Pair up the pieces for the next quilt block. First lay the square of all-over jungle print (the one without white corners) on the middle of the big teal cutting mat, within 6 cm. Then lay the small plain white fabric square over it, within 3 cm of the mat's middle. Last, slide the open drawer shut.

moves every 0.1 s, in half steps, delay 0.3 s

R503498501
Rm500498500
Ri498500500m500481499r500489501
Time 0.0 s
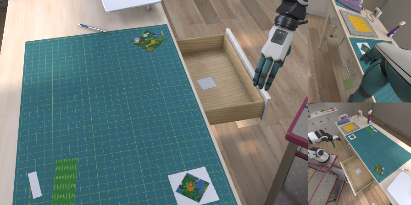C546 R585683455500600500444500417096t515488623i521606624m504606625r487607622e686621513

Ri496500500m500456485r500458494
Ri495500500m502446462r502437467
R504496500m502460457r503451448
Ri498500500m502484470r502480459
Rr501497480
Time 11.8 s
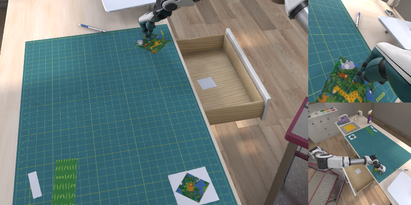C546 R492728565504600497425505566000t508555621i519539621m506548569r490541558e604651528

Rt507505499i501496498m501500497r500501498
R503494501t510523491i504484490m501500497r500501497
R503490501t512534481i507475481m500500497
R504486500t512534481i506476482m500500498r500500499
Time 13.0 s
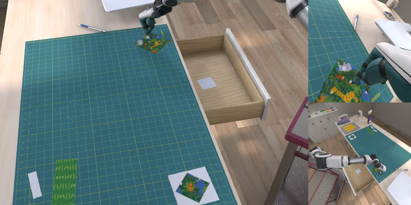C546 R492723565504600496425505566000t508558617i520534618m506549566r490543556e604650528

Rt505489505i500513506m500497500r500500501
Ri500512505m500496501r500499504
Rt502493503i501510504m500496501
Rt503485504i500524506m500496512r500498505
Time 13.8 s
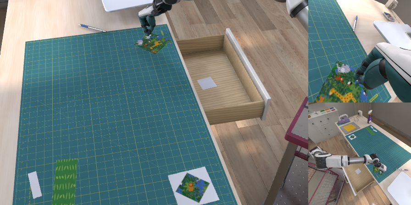C546 R492721565504600496425505566000t509545621i520552626m506544568r490542558e605649528

Rt502486497i500509497
Rm500510499r500516499
Rt501498499i499501500r500506498
Rr500503499
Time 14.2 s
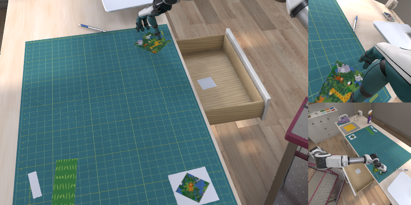C546 R492721565504600496425505566093t513492624i523603625m504597626r487586623e605649528

Rt501500500
hold
Rt501518502i499490501m500489500r500489500
R504498499i499488501m500487500r500488500
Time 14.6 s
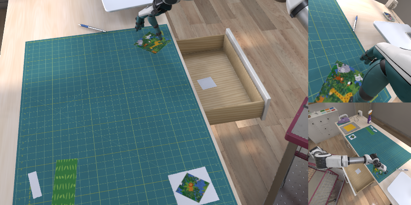C546 R492721565504600496425505566096t514487622i522607624m504606625r488606622e605649528

R506498498t500516501i499487500m500487500r500489500
R506500498501498502500t500512500i500489500m500488500r500488500
R506500498t500513500i500488500m500488500r500488500
R507500495501496502500t500506500i500488500m500488500r500489500
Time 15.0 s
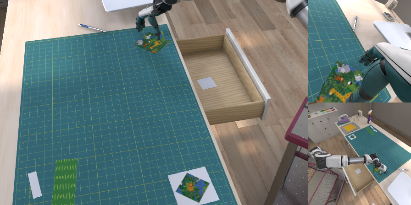C546 R492721565504600496425505566081t515501624i521596626m504597625r488597622e605649528

R507502495t500504500i500495500m500495500
R507502495503496501500t500502500i500495500m500495500r500495500
R507502497m500496500r500496500
R509502496501498502500t500503500m500499500
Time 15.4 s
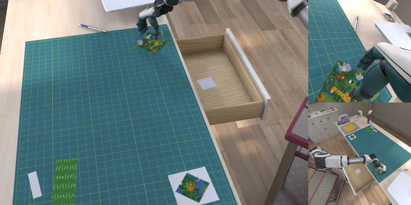C546 R493722565503600497424504565052t515514624i521581625m504582625r488583622e606648528

R507502495501498502500t501514498i500492499m500496499r500498500
R507500495501496502500t500504500i500497500m500499500
R507502495501496502500t500497500i500502500
R509502496501498502500t499493501
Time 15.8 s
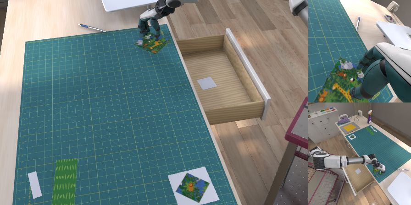C546 R494723564503600498423503563045t515516624i521577625m504577625r488578622e607647528

R507502495501498502500
R507500495501496502500
R505500496
R506498498501498502500
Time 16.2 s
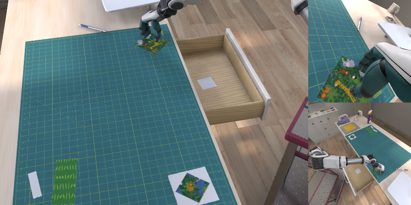C546 R495724563501600499421502562042t515519624i521576625m504576625r488577622e609647528

hold
hold
R504498500
hold
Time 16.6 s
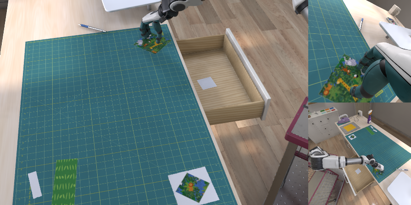C546 R496725562500600500420500560044t515517625i521577625m504576625r488577622e610646529

hold
R503502501501500502500
R503508501
R503510501503500503500
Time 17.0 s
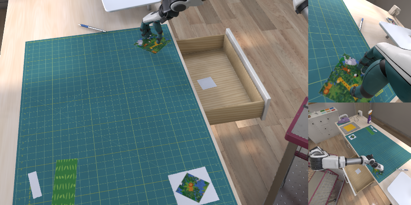C546 R496725562500600500420500560044t515517625i521577625m504576625r488577622e610646529

R502506499
hold
R503506501t501502500r500496500
R504506500501500502500t501508499i500497500m500499500r500494500
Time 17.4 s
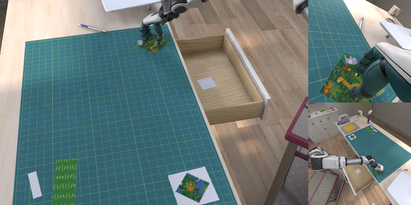C546 R496727562499600501420499560044t515517625i521577625m504576625r488577622e610646529

Rt502516497i500493499m500496499
Rt503524495i500488498m500494499
Rt502523495i500489498m500493499r500498500
R503502501501500504500t502517495i500490498m500493499r500497500
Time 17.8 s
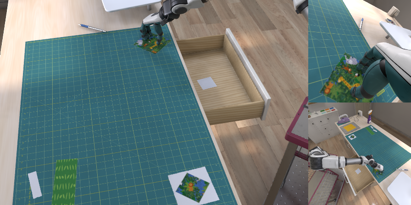C546 R496727562498600501420498560042t514519624i521575625m504575625r488572622e610646529

R503500501t501513496i500490498m500492499r500495500
Rt498482505i500506502m500500502r500499500
Ri500509503m499503503
Rm499505503
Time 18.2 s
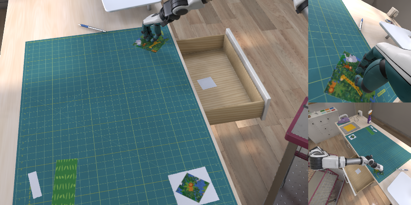C546 R496728562497600502420496560004t517545618i521561623m504567623r488569622e610645529

Rt499489503i500505502m499505502
Rt500490503i500503501
Rt500489502
Rt500488502m500503501
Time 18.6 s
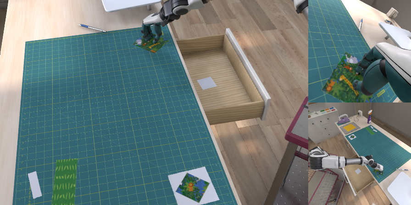C546 R496727562497600502420496560020t515532623i521567625m504566625r488568622e610645528

Ri500499499
Rt499489502m501502500
Rt499489502m501501500
Rt499489501m500499499
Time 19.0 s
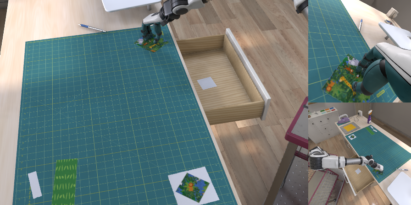C546 R495727562497600502420496560026t515529624i521570626m503570626r488569622e610645528

Rm500498499
Rt500497501i500497500m500495499r500497500
Rt501510498i500496499m500496499r500495500
Rt502521494i500490497m500495498r500496500
R504506500503500501500t503529490i500487496m500493498r500497500
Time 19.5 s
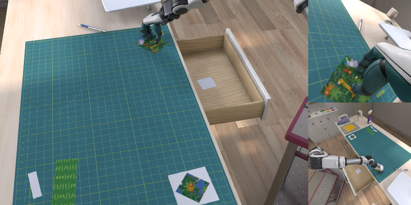C546 R495727562497600502420496560029t515525624i521569625m504569625r488568622e610645529

Ri500489497m500494498e502506506
R504498499t501511496m500495499r500498500
Ri499493498m500496499r500497500
R502498499501500502500t498486507i500503503m500500503
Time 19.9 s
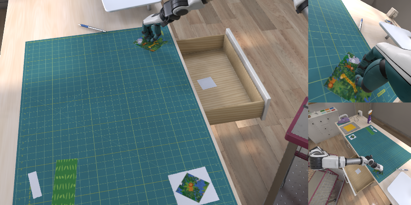C546 R496728562497600503420496560000t517547618i521557622m504562623r488563622e610645528

hold
Rt499493505i500502502m500499502r500494500
Rt500499502i500498501m500497501
Rt500500501i500496500m500496500r500494500
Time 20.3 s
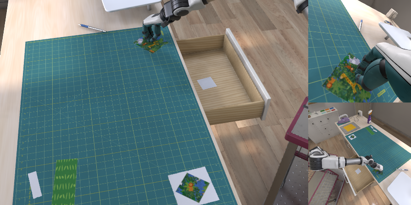C546 R496727562496600503420495560000t515543622i521557624m504558624r488560622e611646529

Rt500501501i500495500m500495500r500494500
Rt500502501i500495500m500495500r500494500
Rt500502501i500495500m500495500r500494499
Rt500503500i500494499m500495500
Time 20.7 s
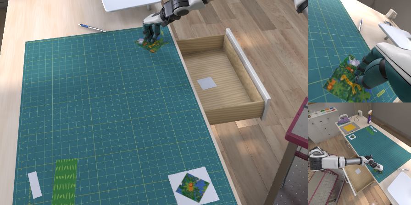C546 R496727562496600503420495560000t515543624i521556625m504555625r488554622e611645529

Rt500504500i500493499m500495500r500498500
R504506500t501507498m500497499
Rt502519493i498486495m501493497
Rt504530486i497480491m501490494
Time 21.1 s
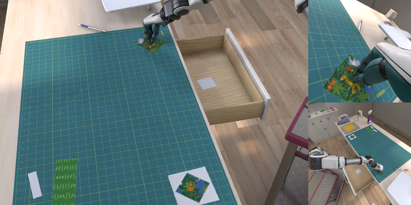C546 R495727562496600503420495560000t515544625i521553626m504550626r488547621e611645529

Rt504532485i498480491
hold
hold
hold
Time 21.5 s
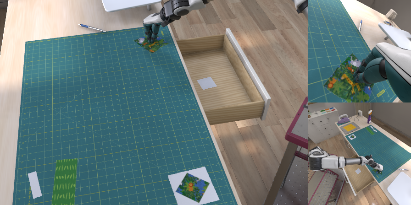C546 R496727562496600503420495560000t515545625i522551626m504547625r488547622e611645529

hold
R503500503
R505496502
R504490500
R502484499
R502480499
